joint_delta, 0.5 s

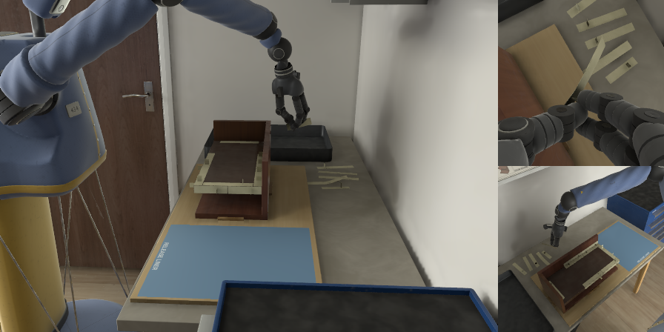R joints 124 13 -121 91 -51 23 -153, 864 91 243, 20 22 -95, 83 -55 5, 0, tips 0 -4 175, 15 6 177, -15 4 178. Torso joints 610. Base. Camera 815 -1462 649, -6 94 -34, 100 7 0

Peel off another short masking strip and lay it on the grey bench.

R464427409379473499427500t500506497i500495498m500494497 B500500500
